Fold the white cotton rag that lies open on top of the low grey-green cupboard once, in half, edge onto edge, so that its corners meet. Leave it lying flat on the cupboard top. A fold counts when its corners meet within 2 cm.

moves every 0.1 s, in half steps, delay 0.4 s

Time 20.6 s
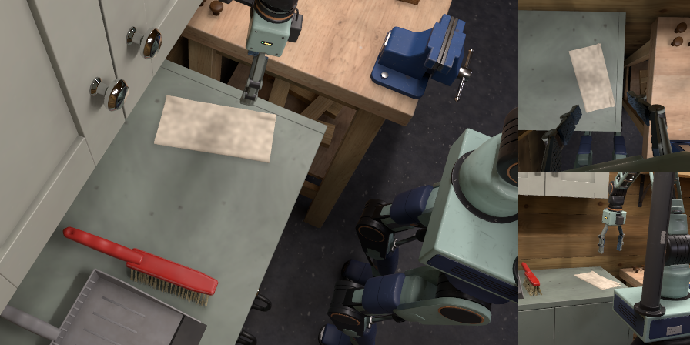C563 R523705400490599504511498599100e601595366

hold
hold
hold
hold
hold
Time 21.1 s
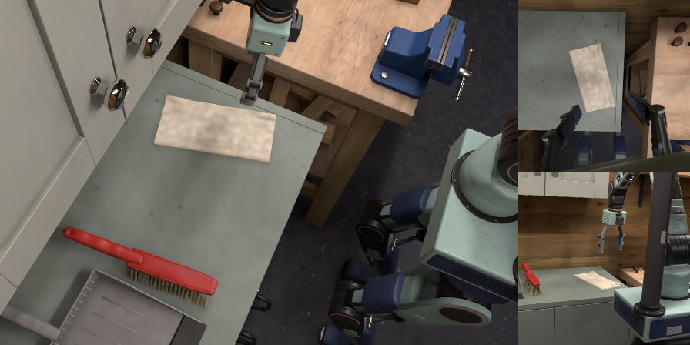C563 R523705400490599504511498599100e601595366

hold
hold
hold
hold
hold
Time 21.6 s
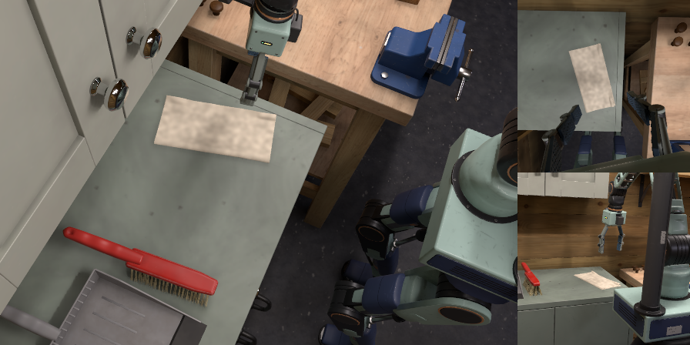C563 R523705400490599504511498599100e601595366

done
